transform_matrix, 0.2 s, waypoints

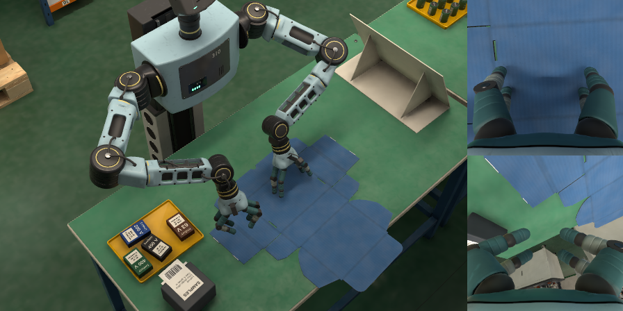R 511 -199 952, 43 0 -90, 45 87 21, 37, tips 19 -27 111, 19 27 111, -19 27 111, -19 -27 111. L 429 97 823, 43 0 -90, 0 -100 0, 112, tips 19 67 131, 19 -66 131, -19 -66 132, -19 66 131. Base. Camera 1193 -799 2500, -46 39 -80, 66 76 -1
right matrix: -0.785 0.450 0.426 0.511 0.498 0.867 0.001 -0.199 -0.369 0.213 -0.905 0.952; gripper: 0.037; thumb: 0.019 -0.027 0.111; index: 0.019 0.027 0.111; middle: -0.019 0.027 0.111; ring: -0.019 -0.027 0.111
left matrix: 0.905 -0.003 0.426 0.429 -0.004 -1.000 0.000 0.097 0.426 -0.002 -0.905 0.823; gripper: 0.112; thumb: 0.019 0.067 0.131; index: 0.019 -0.066 0.131; middle: -0.019 -0.066 0.132; ring: -0.019 0.066 0.131
base: 0.000 0.000 0.000

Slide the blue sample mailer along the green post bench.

right matrix: -0.785 0.450 0.426 0.512 0.498 0.867 0.000 -0.199 -0.369 0.212 -0.905 0.952; thumb: 0.019 -0.027 0.112; index: 0.019 0.027 0.112; middle: -0.019 0.027 0.112; ring: -0.019 -0.027 0.112
left matrix: 0.905 -0.004 0.424 0.412 -0.004 -1.000 0.000 0.100 0.424 -0.002 -0.905 0.820; middle: -0.019 -0.063 0.133; ring: -0.019 0.063 0.132
